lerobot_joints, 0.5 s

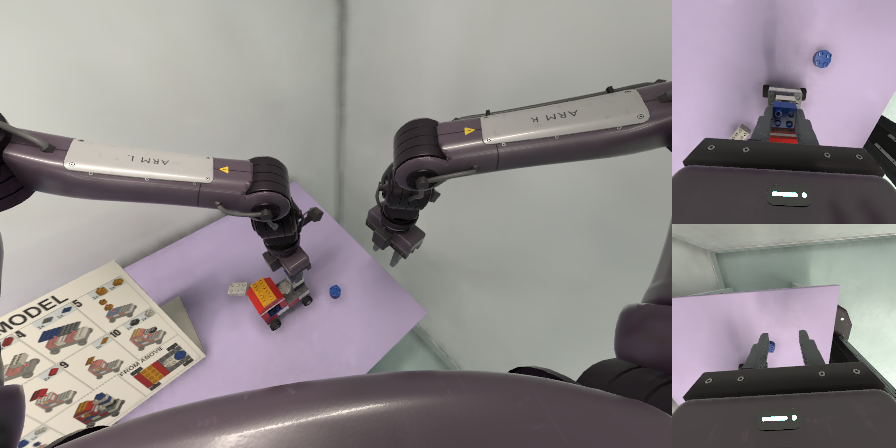R joints 116 40 -122 121 -67 10 45, 402 -157 171, 0 0 -100, -84 -54 0, 43. L joints 105 22 -117 111 -65 5 -60, 404 63 123, 0 0 -100, -84 -54 1, 31. Torso joints 721. Base. Camera 130 -9 664, 60 -7 -80, -12 -99 0
{"right_j1.pos": 116.2, "right_j2.pos": 39.6, "right_j3.pos": -121.8, "right_j4.pos": 121.0, "right_j5.pos": -67.5, "right_j6.pos": 9.8, "right_j7.pos": 44.8, "right_grip.pos": 39, "left_j1.pos": 104.7, "left_j2.pos": 22.0, "left_j3.pos": -117.1, "left_j4.pos": 110.8, "left_j5.pos": -65.0, "left_j6.pos": 5.4, "left_j7.pos": -60.4, "left_grip.pos": 28, "t1.pos": 721.2, "forward.pos": 0.0, "left.pos": 0.0, "turn_left.pos": 0.0}

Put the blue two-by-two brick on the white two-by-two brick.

{"right_j1.pos": 116.2, "right_j2.pos": 39.6, "right_j3.pos": -121.9, "right_j4.pos": 121.0, "right_j5.pos": -67.5, "right_j6.pos": 9.8, "right_j7.pos": 44.7, "right_grip.pos": 39, "left_j1.pos": 104.4, "left_j2.pos": 21.9, "left_j3.pos": -117.2, "left_j4.pos": 110.9, "left_j5.pos": -64.9, "left_j6.pos": 5.0, "left_j7.pos": -60.3, "left_grip.pos": 16, "t1.pos": 721.2, "forward.pos": 0.1, "left.pos": 0.0, "turn_left.pos": 0.0}
